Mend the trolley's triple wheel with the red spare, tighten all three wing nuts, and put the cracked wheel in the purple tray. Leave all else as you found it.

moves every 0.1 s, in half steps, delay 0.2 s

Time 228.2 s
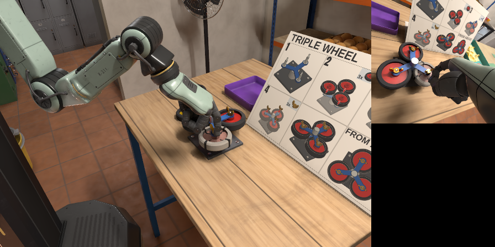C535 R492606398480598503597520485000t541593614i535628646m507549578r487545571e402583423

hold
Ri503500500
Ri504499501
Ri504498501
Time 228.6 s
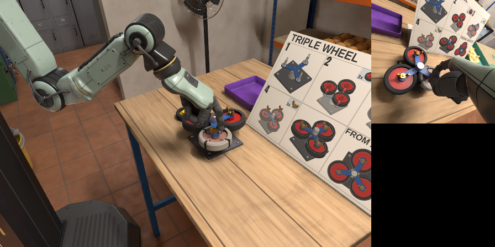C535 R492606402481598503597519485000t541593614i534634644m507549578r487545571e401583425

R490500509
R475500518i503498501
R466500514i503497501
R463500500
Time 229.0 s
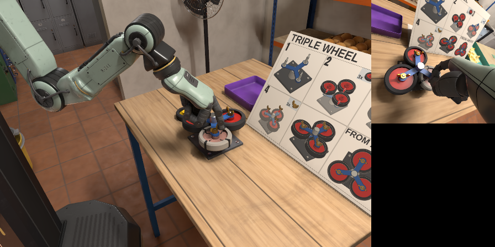C535 R491606403481598503597519485000t541593614i537635644m507549578r487545571e399584426

R467502483i500495502
R476502467i498494502
R491502463i497493502
R508500463i497494502
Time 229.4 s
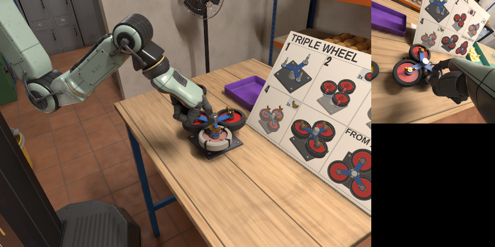C535 R484606403481598503597519486000t541593614i542634644m507549578r487545571e395585426

R527500473i497498501
R538498487i497501500
R538500505i497504499
R533500519
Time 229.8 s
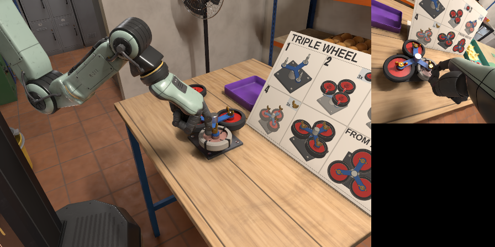C535 R487606396481598503597520486000t541593614i538625647m507549578r487545571e400583423

R517500529i499505499
R499498533i501505498
R492498527i502506498
R493500516i503504498
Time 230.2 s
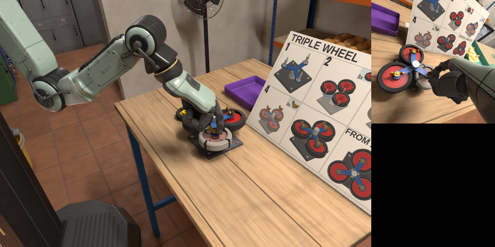C535 R493606400481598503597520485000t541593614i533628647m507549578r487545571e402583424

hold
Ri504500500
Ri504498501
R491500506i504497501
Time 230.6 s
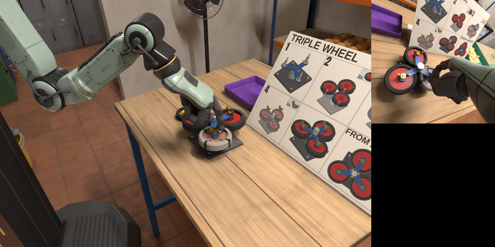C535 R492606403481598503597519485000t541593614i534635644m507549578r487545571e401583425

R476500512i504497501
R467502510i503496502
R463502500i502495502
R466502485i500493503
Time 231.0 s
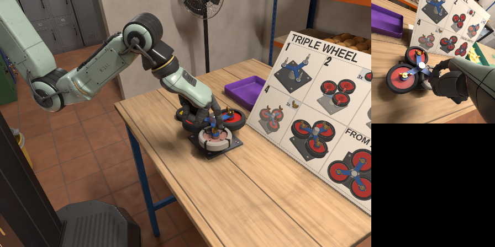C535 R489606404481598503597519485000t541593614i539637643m507549578r487545571e398585426

R474502469i498494503
R494502464i498499500
R511502469i498501500
R526500478
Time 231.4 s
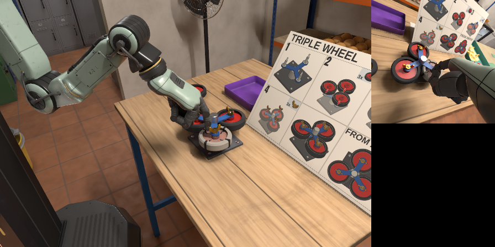C535 R483606400481598503597519485000t541593614i539630646m507549578r487545571e395585425

R534498488
R534498504
R531496517
R519496528
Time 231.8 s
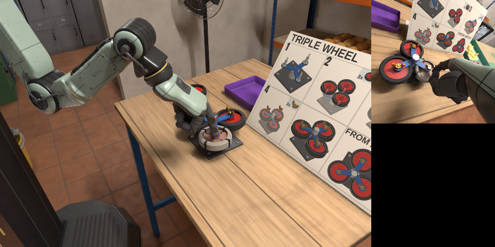C535 R489606396481598503597520486000t541593614i537632646m507549578r487545571e401583422

R502496536
R492500528
hold
hold
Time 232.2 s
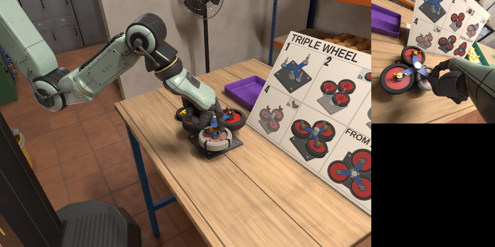C535 R492605402481598503597520486000t541593614i537632646m507549578r487545571e401583425

hold
hold
R500496500i500500499
R504482499
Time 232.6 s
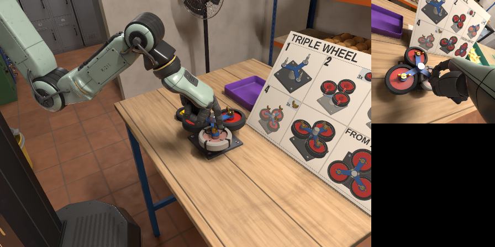C535 R492605403481598503597519485000t541593614i537632646m507549578r487545571e401583425

R502470501
R484470518
R458478539
R434490552
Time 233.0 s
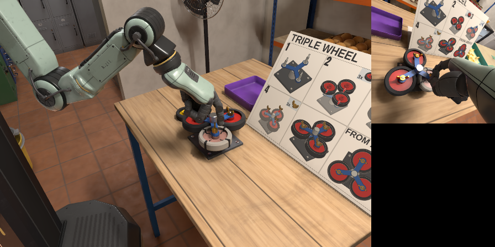C535 R492601403481598503597519485000t541593614i537632645m507549578r487545571e402583425

R423502559
R432516553
R449528538
R474538520
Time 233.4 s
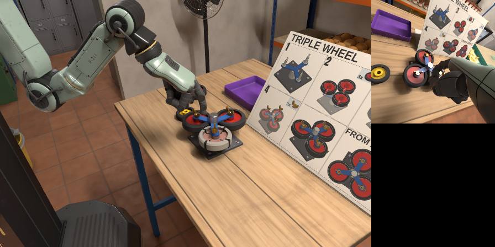C535 R477599415482598503597518485000t541593614i537632645m507549577r487545571e388587431

R493540506
R500524502
R500508500
R500500500
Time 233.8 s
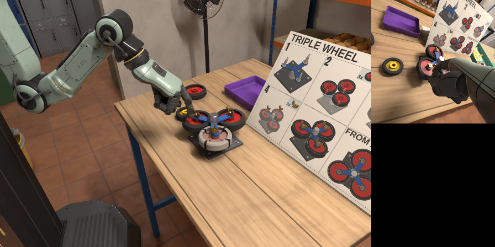C535 R472607418481598503597520485000t541593614i537632645m507549578r487545571e381589433

hold
R502498500
R518498496
R534498496
R538498505
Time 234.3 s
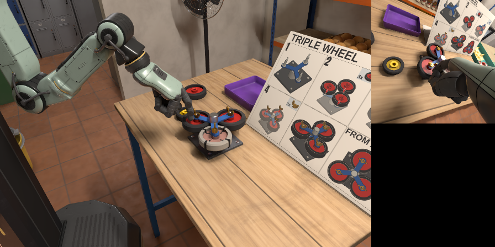C535 R473607418481598503597519485000t541593614i537632645m507549577r487545571e383588433

R533498517
R521498530i500502500
R507500539
R486500538i502502499
